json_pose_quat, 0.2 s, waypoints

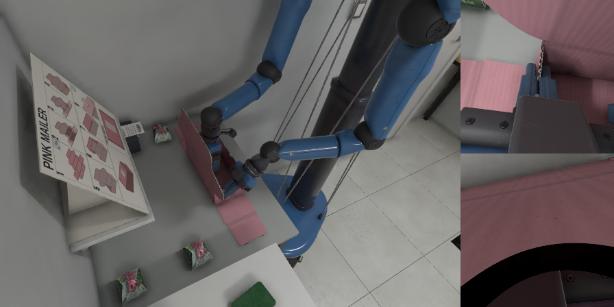R 466 -69 32, 1 0 -100, 2 -100 0, 94. L 493 111 56, 76 1 -65, 1 -100 0, 7. Base. Camera 772 572 875, -35 -56 -75, -89 45 8
{"right": {"position": [0.466, -0.069, 0.032], "rotation": [0.000, 1.000, 0.010, 0.007], "gripper": 0.094}, "left": {"position": [0.493, 0.111, 0.056], "rotation": [0.001, -0.908, -0.005, -0.418], "gripper": 0.007}, "base": [0.000, 0.000, 0.000]}

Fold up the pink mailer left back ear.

{"right": {"position": [0.465, -0.069, 0.076], "rotation": [-0.002, 1.000, 0.010, 0.015]}, "left": {"position": [0.491, 0.111, 0.051], "rotation": [0.003, -0.911, -0.001, -0.413], "gripper": 0.000}}
